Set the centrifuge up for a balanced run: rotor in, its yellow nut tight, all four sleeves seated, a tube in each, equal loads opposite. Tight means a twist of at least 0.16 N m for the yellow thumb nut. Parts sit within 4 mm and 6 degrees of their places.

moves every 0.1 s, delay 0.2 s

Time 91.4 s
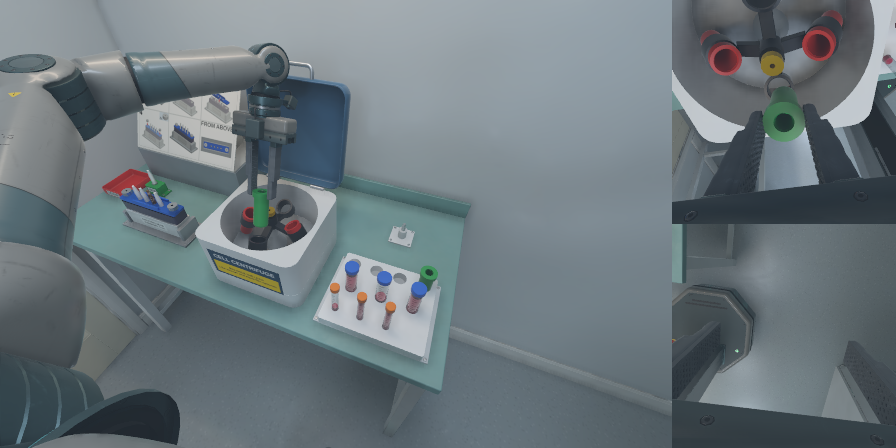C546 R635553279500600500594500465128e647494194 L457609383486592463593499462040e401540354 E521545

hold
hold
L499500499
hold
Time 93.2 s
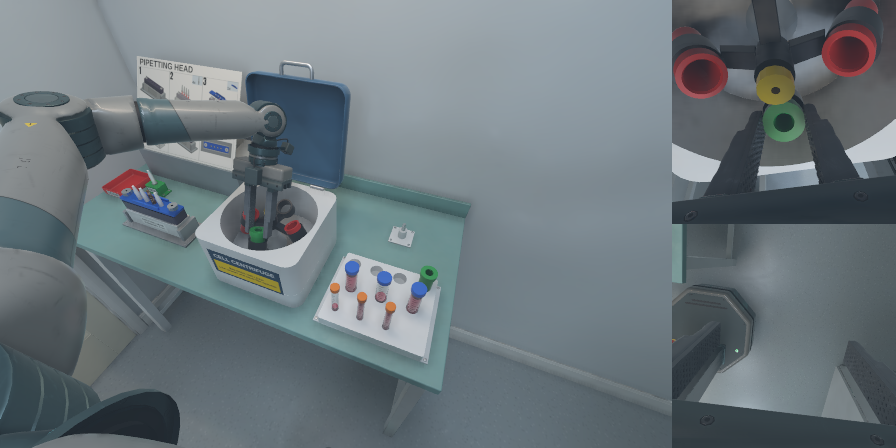C546 R635553279500600500594500465128e647494194 L453631375484590461593500462040e397551352 E521545

hold
hold
hold
L500499499500500500512
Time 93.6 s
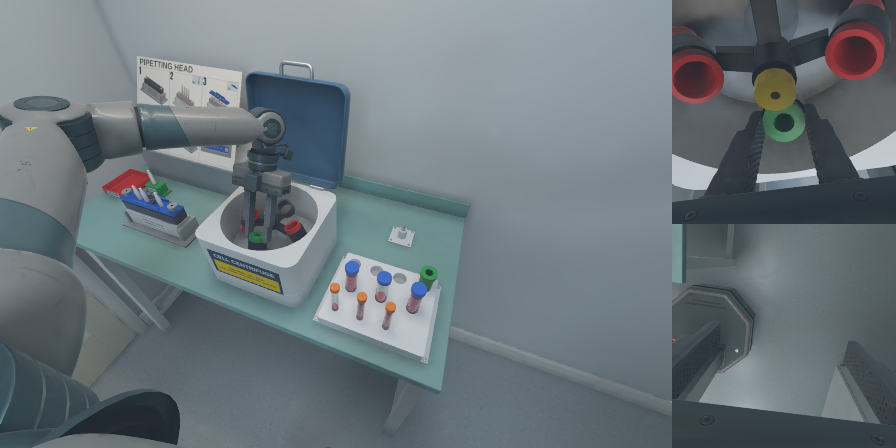C546 R635553279500600500594500465128e647494194 L452634374484591461593500462040e396553352 E521545

hold
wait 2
L500498500
L501490503
L503479508e507489504
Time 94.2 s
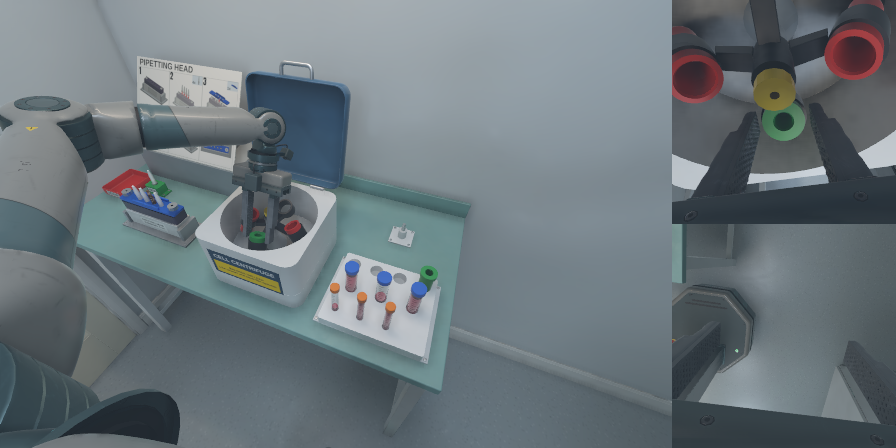C546 R635553279500600500594500465128e647494194 L453634374484591461593500462052e396553352 E521545

L509460515e514481507
L519446520e521475509
L539447515503500499500e529475512
L559458505506500498500e538478515
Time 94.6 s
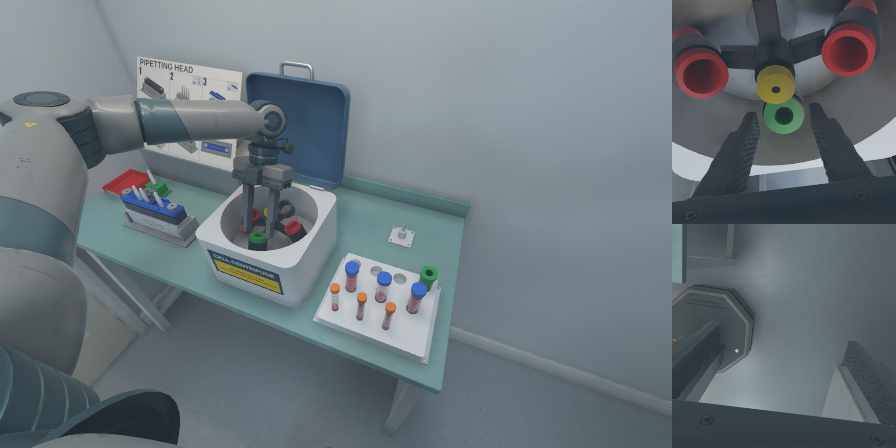C546 R635554279500600500594500465128e648494194 L454627377484591461593499462052e399549353 E521545

L575475493509500497500
L583489485510500496500
L586497480510500496500
L587501478510500495500e554497515
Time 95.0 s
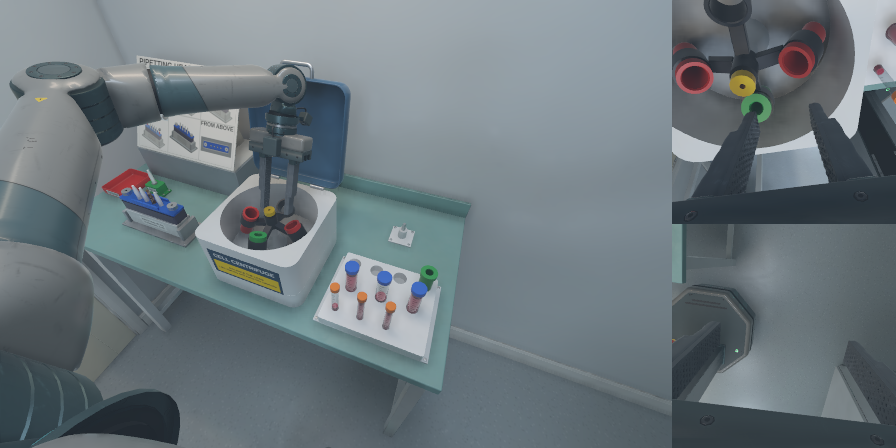C546 R635553279500600500594500465128e647494194 L469614380486593465593500462052e407542357 E521545

L588502477510500495500e557495513
L588502477510500495500e561495511
L588502477510500495500e566497509
L588502477510500495500e569499506
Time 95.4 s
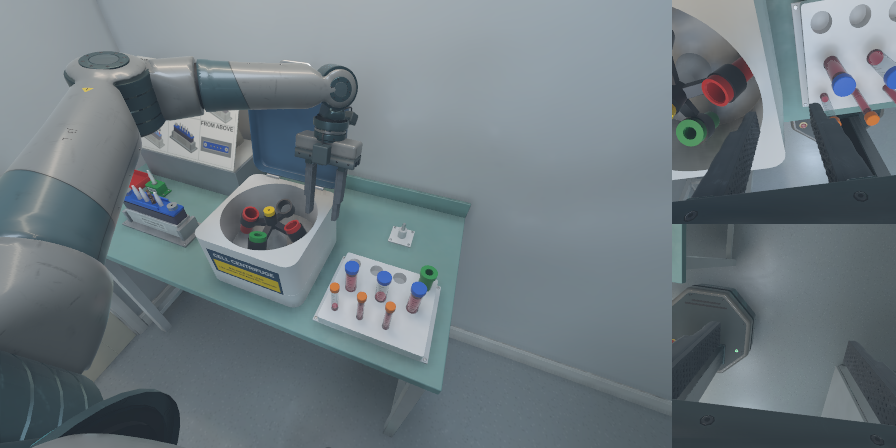C546 R635553278500600500594500465128e647494194 L496614374489596476592501462052e423541361 E521545

L588503477510500495500e570497502
L587504477511500494500
L585509478512499494500
L580517480512500494500
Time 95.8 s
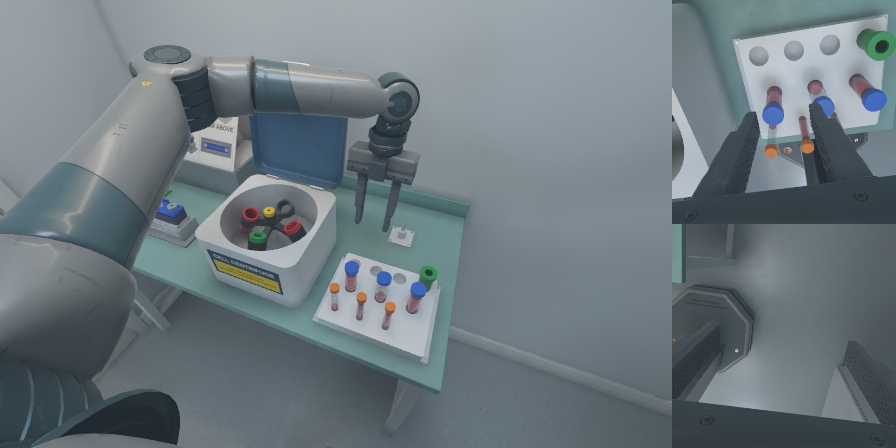C546 R635554278500600500594500465128e647494194 L524615367493599486592501462052e445540364 E521545

L566533483
L549548487505500497500e548529492
L529561492e533536494
Re500499503 L513565496e519538496
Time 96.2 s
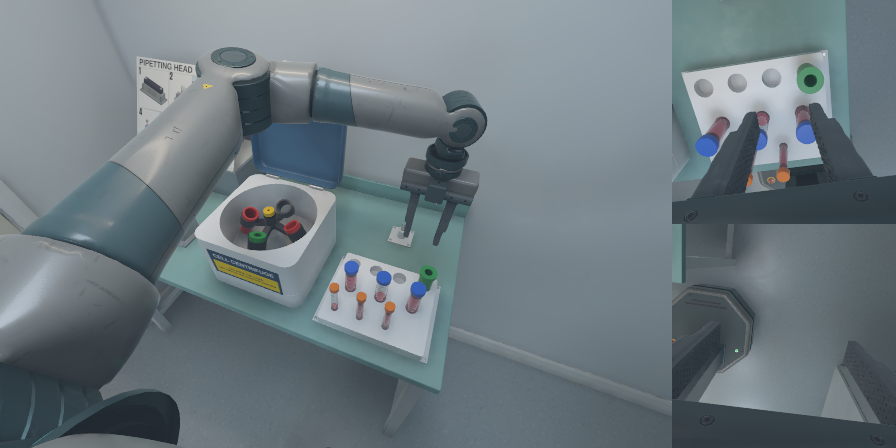C546 R635553278500600500594500465128e647494195 L550620361498600498593501462052e466541362 E521545

L502560499e511536497
L498549499
L498536499
L499526499
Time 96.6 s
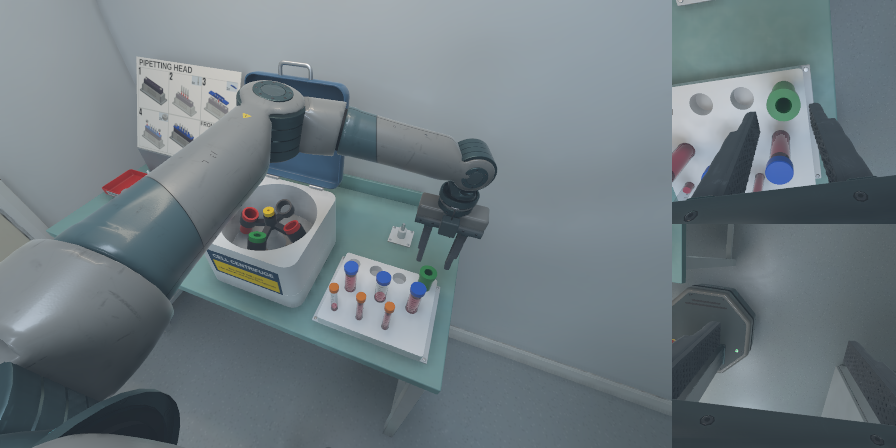C546 R634554279500600500594500465128e646493195 L558639359499600500593500462052e475552360 E521545

L499516500
hold
L498502500
hold
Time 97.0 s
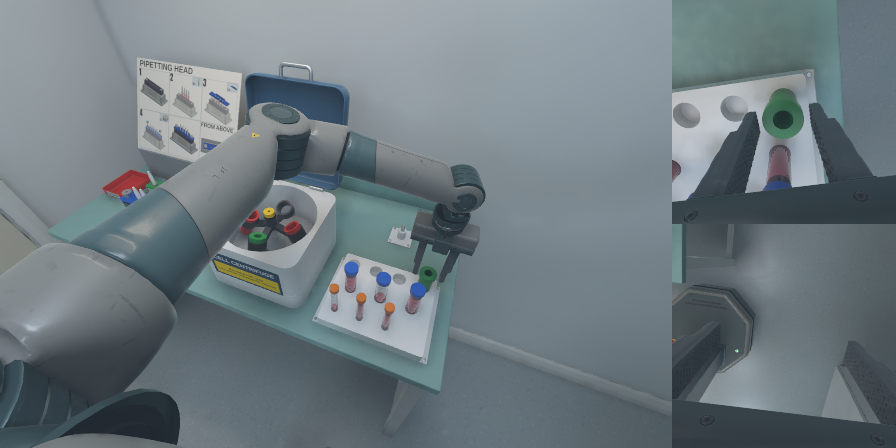C546 R635554278500600500594500465128e647494194 L558650358500600500593500462052e476559360 E521545

hold
hold
L499499500500500500484
hold
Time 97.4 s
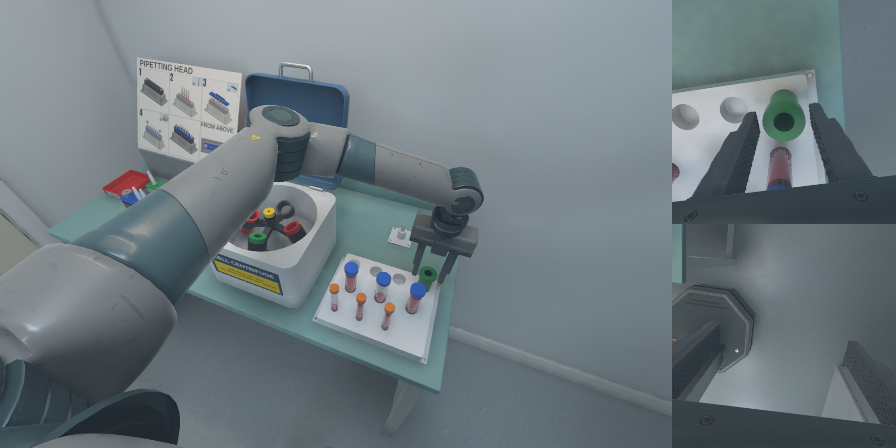C546 R635554279500600500594500465128e647494194 L558651359500600500593500462052e476560360 E521545

hold
L499499499
L499493499
L499484499500500500493
L499468499500500499504
